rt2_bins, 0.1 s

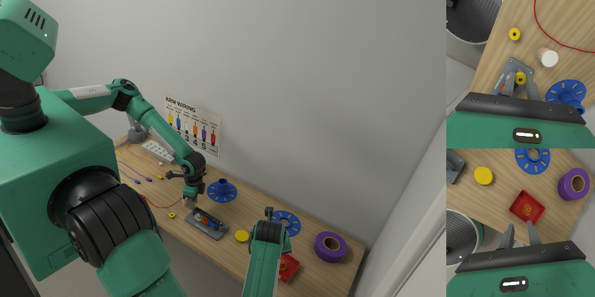R 506 -359 135, 41 8 -91, 71 -66 26, 29. L 511 26 73, -1 0 -100, 87 49 -1, 24. Base. Camera -59 -610 970, 61 53 -59, 68 -73 5

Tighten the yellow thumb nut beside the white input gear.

0 128 128 128 128 128 128 189 128 128 128 128 128 127 228 128 128 128
